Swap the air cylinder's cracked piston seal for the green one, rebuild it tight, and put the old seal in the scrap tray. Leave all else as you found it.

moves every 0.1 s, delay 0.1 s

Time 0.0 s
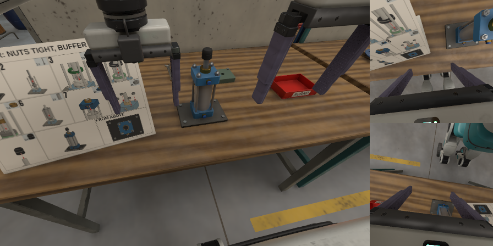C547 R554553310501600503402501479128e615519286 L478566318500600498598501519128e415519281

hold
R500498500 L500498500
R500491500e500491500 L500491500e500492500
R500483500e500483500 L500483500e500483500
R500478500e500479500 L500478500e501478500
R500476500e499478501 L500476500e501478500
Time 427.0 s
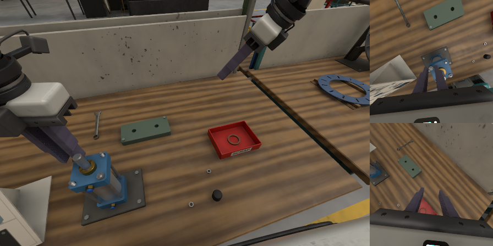C547 R528566354459588525554502584050e613516287 L440578290499600498599501514021e380506243

L500500500500446500500
L501501500500447500500
L501504500500447500500e505490497
L500506500500448500500e506488497
L500505500500456500500e505491497
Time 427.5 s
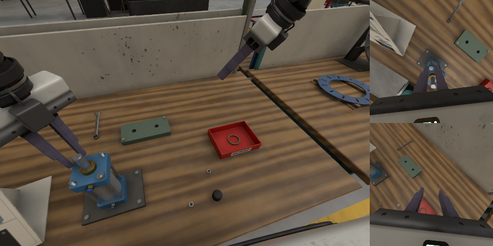C547 R528566354459588525554501584050e613516287 L439580291501600498539501592021e383500242

L500504500500466500479e503494498
L500503500500481500500
hold
hold
L500500500500500500500
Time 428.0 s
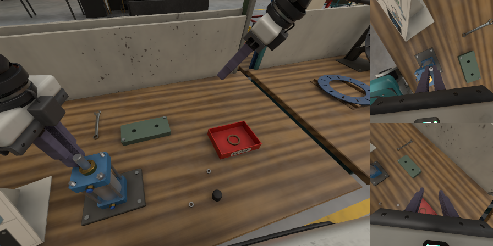C547 R528566354459588525554501584050e613516287 L439581291502600499498501600012e384497241

hold
L500500500500502500500
L500500500500514500500
L500500500500528500500
L500500500500540500500e495508502
L500500500500549500500
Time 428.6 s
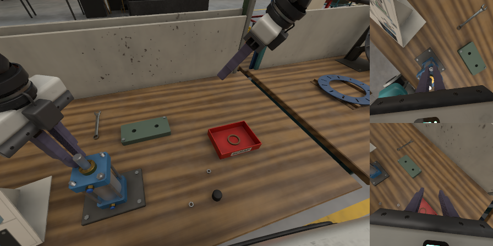C547 R528566354459588525554501584050e613517287 L439581291501600499528501596012e383499242

L500500500500553500500
L500500501500553500500e495510503
L500500501500553500500
L500500502500553500500e496508502
L500500502500553499500
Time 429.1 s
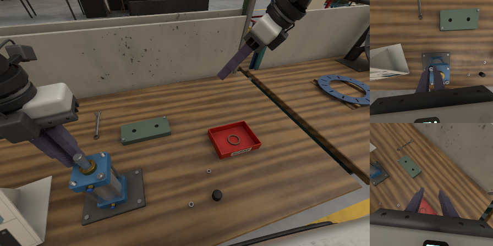C547 R528566354459588525554501584050e613517287 L440581290499600498596501528012e381505244

L500500502500553499500
L501500502501554500500e497507502
L501500501501554500500
L501500501500553499500
L502500501500553499500e498507502
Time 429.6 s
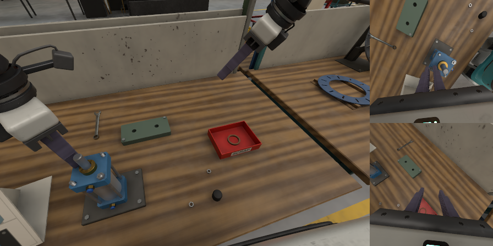C547 R528566354459588525554501584050e613516287 L439582289498600499573501432012e379510245

L502500501500554500500
L503500501500554500500
L503500500500553499500e498507502
L503500500500553499500
L503500500500554499500e498506501
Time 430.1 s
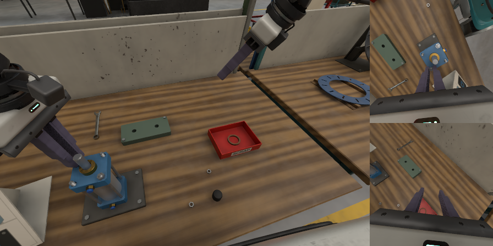C547 R528566354460588525554501584050e613517287 L439582289497600501480501402012e378514246

L503500499500552499500
L503500499499544499500
L502500499499534499500
L502500499500520499500
hold
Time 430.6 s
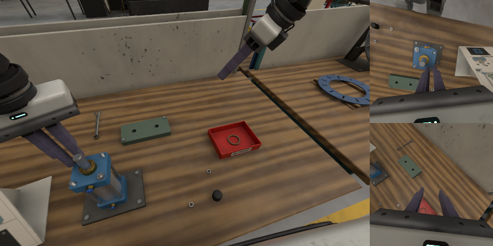C547 R528566354459588525554501584050e613517287 L438582289499600502416500446012e377518247

hold
L502500498499500499514
L502500498499500499509
hold
hold
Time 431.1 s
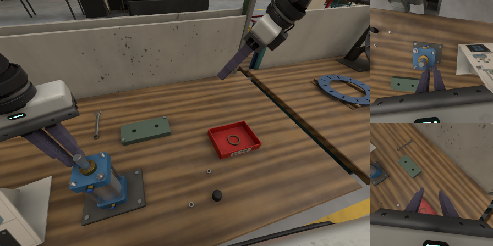C547 R528566354459588525554501584050e613517287 L438582289499600502414501449012e377518247

L501500499500499500500
hold
L500500500500497500500
L500498500500486500500e501494498
L500495500500473500500
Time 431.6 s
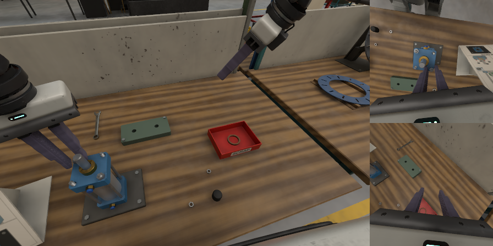C547 R528566354459588525554501584050e613517287 L438582289500600502417501445021e377518247

L500493500500460500500
L500493500500451500500e502490497
L500496500500447500500e502489496
L500498499500446500500e502491497
L500499499500447500500
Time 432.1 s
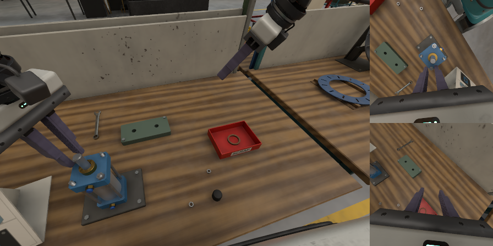C547 R528565354459588525554501584050e613516287 L439578289498600501487501401021e378513246

L500500500500447500500e502492497
L500500500500447500500
L500500500500447500500e502491497
L500500500500446499500
L500500500500446499500e503492497
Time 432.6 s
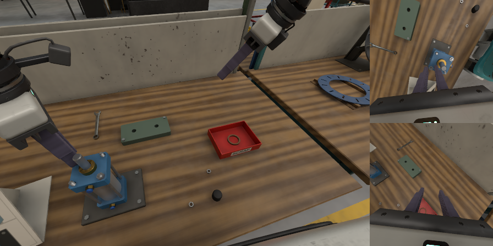C547 R528565354459588525554501584050e613517287 L440579289498600499578501437021e379509244

L500501500500447500500
L501500500500447500500e504490497
L501500500500447500500
L500500501500447500500e505489497
L500500501500446500500
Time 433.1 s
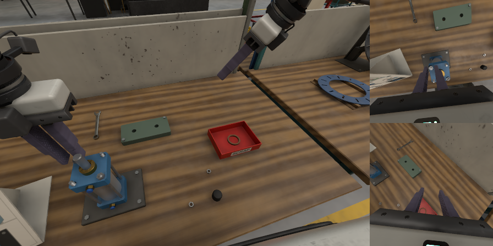C547 R528566354459588525554501584050e613517287 L440579290500600499594501534021e381504243

L500501500500446500500
L500504500500447499500e505490496
L501506500500448499500e506488496
L500506500500456500500
L500505500500466500479
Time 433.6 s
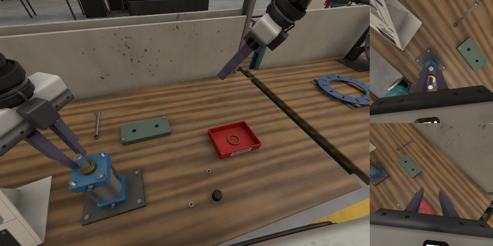C547 R528566354459588525554501584050e613517287 L439581291502600499522501598021e384498241

L500503500500481500500
hold
hold
L500500500500503500500
L500500500500514500500
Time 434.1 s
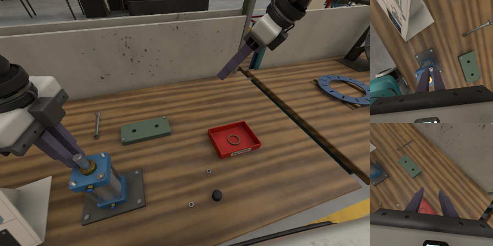C547 R528566354459588525554501584050e613517287 L439582291502600499499501600012e385497241

L500500500500527500500
L500500500500540500500e496507502
L500499500500549500500
L500500500500553500500
L500500500500553500500e495510503
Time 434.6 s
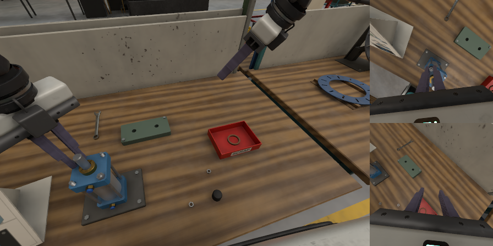C547 R528566354459588525554501584050e613517287 L439582291501600498562501578012e383500242

L500499501500553500500
L500499501500554500500
L500499501500553500500e497507502
L501499501500553500500
L501499501500554500500
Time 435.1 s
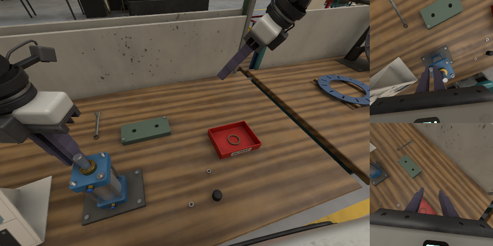C547 R528566354459588525554501584050e613517287 L440582290499600498599501487012e380506244

L501499501500554499500e497508502
L502499501500553499500
L502499501500553499500
L502499501500553499500e498507502
L502499500500554499500
